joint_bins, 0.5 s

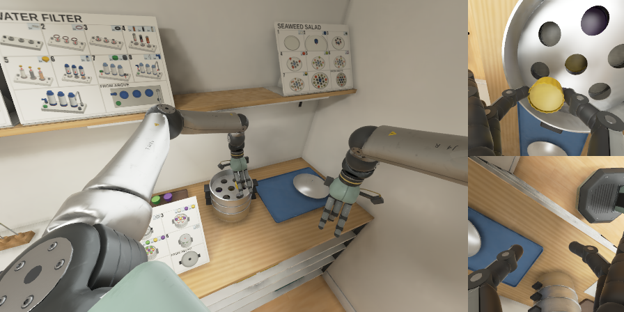R joints 114 2 -126 71 -64 33 -23, 618 -32 281, 0 0 -100, -100 -5 0, 62, tips 0 -41 145, 23 100 132, 0 39 146, -23 100 132. L joints 104 42 -122 71 -73 29 -7, 589 352 213, -12 -17 -98, 56 80 -21, 42, tips 0 31 145, 23 -94 136, 0 -29 146, -23 -90 139. Torso joints 887. Base. Head 36 35. Camera 129 54 770, 66 47 -58, 58 -81 0

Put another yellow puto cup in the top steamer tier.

128 128 128 128 128 128 128 125 128 128 128 128 128 128 128 128 128 128 128 128 113 89 106 66 132 159 76 55 128 128 128 128 128 128 128 128 128 128 128 128 128 128 128 128 128 128
